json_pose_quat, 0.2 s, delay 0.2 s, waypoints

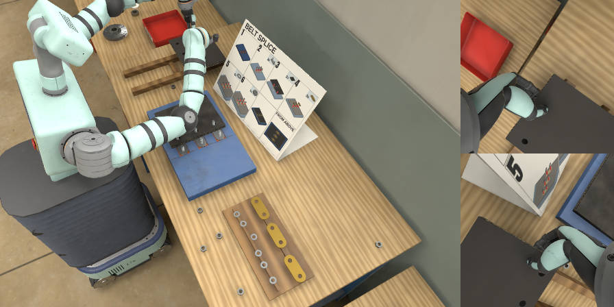R 594 99 915, 24 73 -64, -20 -61 -76, 12, tips 13 27 103, 17 52 105, 3 52 105. L 661 282 915, -15 -75 -64, -12 -63 77, 12, tips 13 -25 104, 17 -50 105, 3 -50 105. Base. Camera 167 -882 1887, 28 48 -83, 87 -50 0
{"right": {"position": [0.594, 0.099, 0.915], "rotation": [0.416, -0.896, 0.142, -0.066], "gripper": 0.012, "thumb": [0.013, 0.027, 0.103], "index": [0.017, 0.052, 0.105], "middle": [0.003, 0.052, 0.105]}, "left": {"position": [0.661, 0.282, 0.915], "rotation": [0.422, 0.901, -0.086, -0.043], "gripper": 0.012, "thumb": [0.013, -0.025, 0.104], "index": [0.017, -0.050, 0.105], "middle": [0.003, -0.050, 0.105]}, "base": [0.000, 0.000, 0.000]}

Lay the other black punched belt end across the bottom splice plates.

{"right": {"position": [0.594, 0.099, 0.939], "rotation": [0.417, -0.895, 0.143, -0.064], "gripper": 0.000, "thumb": [0.014, 0.039, 0.099], "index": [0.017, 0.043, 0.101], "middle": [0.004, 0.047, 0.103]}, "left": {"position": [0.660, 0.283, 0.939], "rotation": [0.419, 0.902, -0.091, -0.045], "gripper": 0.000, "thumb": [0.014, -0.039, 0.099], "index": [0.017, -0.038, 0.101], "middle": [0.004, -0.046, 0.104]}}
